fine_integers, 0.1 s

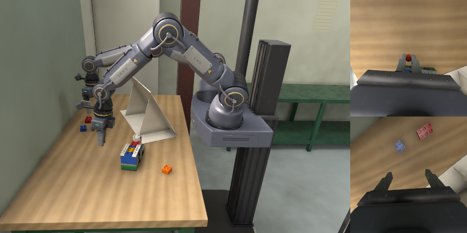R 667 -77 931, 0 0 -100, -38 -92 0, 91. L 572 222 915, 13 -1 -99, -15 -99 -1, 14. Base. Camera 347 1070 1439, -7 -90 -43, -100 6 4
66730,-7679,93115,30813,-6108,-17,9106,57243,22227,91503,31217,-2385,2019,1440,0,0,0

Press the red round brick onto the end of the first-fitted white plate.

66729,-7696,93117,30811,-6106,-2,9106,52183,23413,91616,31191,-2519,1875,33,10,2,-1
